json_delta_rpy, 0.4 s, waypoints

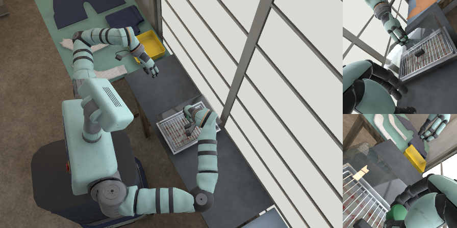R 491 42 125, 2 4 -100, -21 98 4, 15, tips 13 24 104, 18 51 105, 3 53 105. L 384 283 169, 9 -11 -99, -63 76 -15, 22, tips 13 -22 104, 18 -56 105, 3 -57 105. Base. Camera 270 -467 1308, 12 42 -90, 96 -28 -1

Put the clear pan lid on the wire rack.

{"right": {"position": {"x": -0.3, "y": -0.3, "z": -2.5}, "grip": 0.00, "thumb": {"thumb_x": 1.5, "thumb_y": 19.4, "thumb_z": -6.8}, "index": {"index_x": -0.9, "index_y": -12.8, "index_z": -4.9}, "middle": {"middle_x": 0.5, "middle_y": -7.6, "middle_z": -3.4}}, "left": {"position": {"x": 0.0, "y": -0.2, "z": 0.1}, "thumb": {"thumb_x": 0.0, "thumb_y": -0.1, "thumb_z": 0.0}, "index": {"index_x": -0.1, "index_y": -0.2, "index_z": 0.0}, "middle": {"middle_x": -0.1, "middle_y": -0.4, "middle_z": 0.2}}}
